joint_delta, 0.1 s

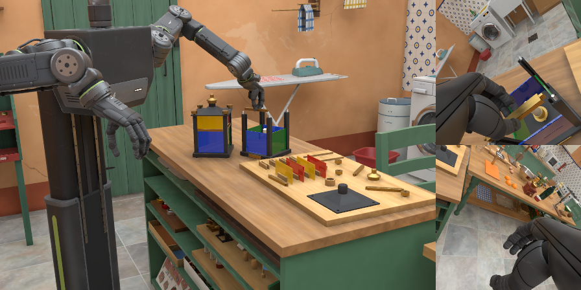R joints 112 96 -107 128 -97 59 -166, 416 -343 302, 0 0 -100, 94 34 0, 40, tips 13 13 104, 18 66 105, 3 66 106, -10 66 102, -23 68 92. L joints 53 120 -85 120 49 -60 105, 243 611 206, -1 0 -100, -15 -99 0, 7, tips 12 -29 104, 20 -48 106, 5 -49 105, -8 -34 48, -18 -34 44. Torso joints 861. Base. Camera 1060 -1078 572, -49 83 -26, 86 50 -3

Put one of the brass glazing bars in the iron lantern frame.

R500500500500500500500501t500500500i500500500m500500500r500501500l500500500 L495484499490497488505493t502487496i498508497m500505497r500500500l500500500 B500500500
